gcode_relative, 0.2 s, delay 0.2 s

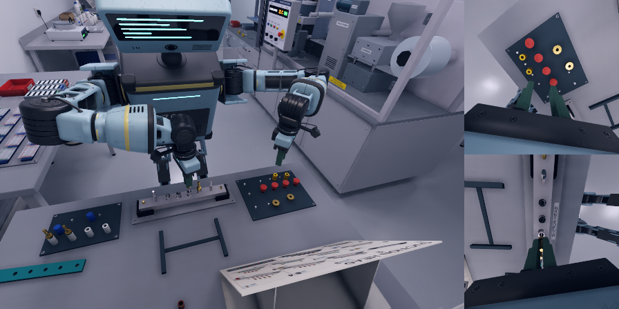R 419 -13 107, 0 0 -100, -97 -25 0, 7. L 433 319 152, 0 0 -100, 71 -70 0, 32. Base. Camera 947 -57 657, -73 27 -63, 30 95 6

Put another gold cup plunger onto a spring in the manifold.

T1 G91 G1 X-0.1 Y0.0 Z-14.4 A0.0 B0.0 C0.0 S0.0
